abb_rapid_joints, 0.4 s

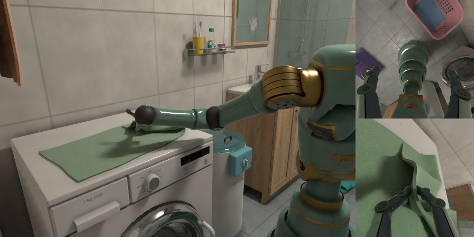R joints -46 30 85 87 -8 -100 119, -183 -615 898, -84 -30 -45, -55 46 70, 0, tips 0 -7 97, 0 2 98. L joints 100 18 -69 102 -82 111 -4, 358 -4 1022, 0 0 -100, 0 -100 0, 83, tips 0 50 96, 0 -49 97. Torso joints 310. Camera 711 -394 1204, -95 -8 -30, -7 100 -3
T_ROB_R: MoveAbsJ [-45.8,30.2,85.3,87.3,-7.9,-100.2,119.3], vmax, fine, tool0;
T_ROB_R: g_MoveTo 0.0;
T_ROB_R: Set_thumb [0.0,-7.3,96.6];
T_ROB_R: Set_index [0.0,2.4,98.4];
T_ROB_L: MoveAbsJ [100.1,17.9,-68.9,101.5,-81.6,111.0,-4.2], vmax, fine, tool0;
T_ROB_L: g_MoveTo 83.2;
T_ROB_L: Set_thumb [0.0,49.7,96.4];
T_ROB_L: Set_index [0.0,-49.3,96.7];
Set_torso [310.5];

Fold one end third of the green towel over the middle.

T_ROB_R: MoveAbsJ [-43.3,37.1,80.8,80.1,-9.4,-100.3,120.7], vmax, fine, tool0;
T_ROB_R: Set_thumb [0.0,21.7,73.4];
T_ROB_R: Set_index [0.0,-35.7,55.3];
T_ROB_L: MoveAbsJ [100.0,18.0,-68.9,101.6,-81.7,110.9,-4.2], vmax, fine, tool0;
